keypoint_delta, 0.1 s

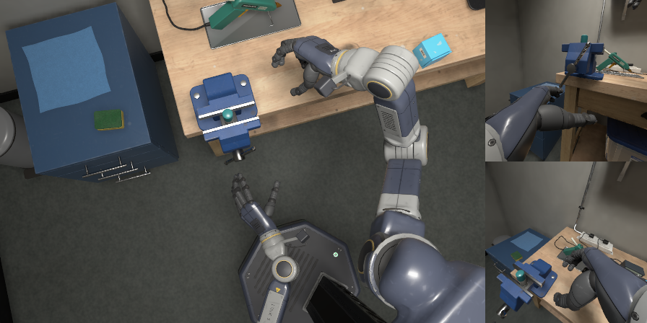R 90 761 270, -40 90 -17, -46 -3 89, 55, tips 15 12 124, 24 82 125, 6 82 125, -10 40 66, -21 39 59. L 43 1070 48, 10 62 78, 82 39 -42, 86, tips 60 -20 121, 23 -121 117, 4 -121 123, -13 -114 119, -29 -105 102. Camera 1899, -1 99 11, 100 1 0

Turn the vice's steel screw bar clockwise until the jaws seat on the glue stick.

R500500500502500496498500504t500501500i500500500m500500500r500500500l500500500 L500500500456479522544521478t500420455i504479482m500473484r496475485l490485488
